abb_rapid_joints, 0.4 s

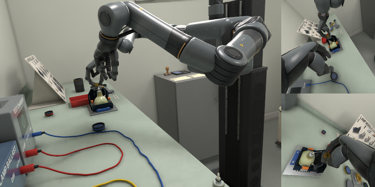R joints 85 81 -85 125 59 -76 94, 582 -222 119, 0 1 -100, 92 -40 0, 16, tips 15 31 123, 25 64 124, 6 62 123, -13 42 57. L joints 63 40 -30 97 88 -89 -20, 582 37 188, 0 1 -100, -17 99 0, 30, tips 17 -24 123, 26 -70 125, 6 -71 125, -13 -40 67. Torso joints 580. Base. Camera 795 788 322, -38 -89 -26, -90 42 -10
T_ROB_R: MoveAbsJ [84.8,80.8,-84.9,125.3,58.8,-75.6,93.7], vmax, fine, tool0;
T_ROB_R: g_MoveTo 15.8;
T_ROB_R: Set_thumb [15.1,30.8,123.1];
T_ROB_R: Set_index [25.1,64.2,124.5];
T_ROB_R: Set_middle [5.6,62.1,122.9];
T_ROB_R: Set_ring [-13.5,42.1,56.6];
T_ROB_L: MoveAbsJ [62.8,39.6,-29.9,97.0,88.2,-89.0,-19.7], vmax, fine, tool0;
T_ROB_L: g_MoveTo 30.5;
T_ROB_L: Set_thumb [16.5,-23.6,123.4];
T_ROB_L: Set_index [25.6,-70.4,124.9];
T_ROB_L: Set_middle [5.6,-70.6,124.6];
T_ROB_L: Set_ring [-13.1,-40.1,66.5];
Set_torso [579.6];
Set_base [0.0,0.0,0.0];

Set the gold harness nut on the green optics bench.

T_ROB_R: MoveAbsJ [85.9,74.7,-84.5,121.5,61.4,-87.3,107.4], vmax, fine, tool0;
T_ROB_R: g_MoveTo 1.1;
T_ROB_R: Set_thumb [19.4,51.0,116.1];
T_ROB_R: Set_index [24.2,53.1,121.3];
T_ROB_R: Set_middle [5.6,56.1,120.3];
T_ROB_R: Set_ring [-13.3,41.7,56.8];
T_ROB_L: MoveAbsJ [62.8,39.5,-29.9,96.7,88.2,-89.0,-19.9], vmax, fine, tool0;
T_ROB_L: g_MoveTo 30.7;
T_ROB_L: Set_thumb [16.6,-23.2,123.4];
T_ROB_L: Set_index [25.3,-70.6,124.9];
T_ROB_L: Set_middle [5.6,-70.8,124.7];
T_ROB_L: Set_ring [-13.1,-40.1,66.6];
